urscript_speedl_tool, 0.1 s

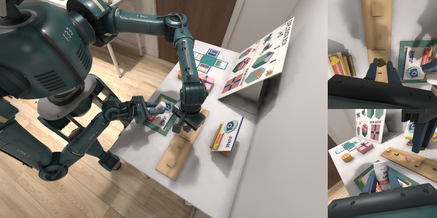R -26 557 360, 85 42 31, 34 0 -94, 28. L 77 546 265, 0 100 0, -71 0 71, 25. Base. Camera 634, -1 84 54, 100 2 0

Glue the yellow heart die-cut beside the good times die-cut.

speedl(in_tool([0.001, 0.020, -0.073, 0.00, 0.00, 0.00]), a=5) # right
rq_move(200) # right
speedl(in_tool([0.000, 0.000, 0.000, 0.00, 0.00, 0.00]), a=5) # left
rq_move(200) # left
set_base([0.000, 0.000, 0.00])
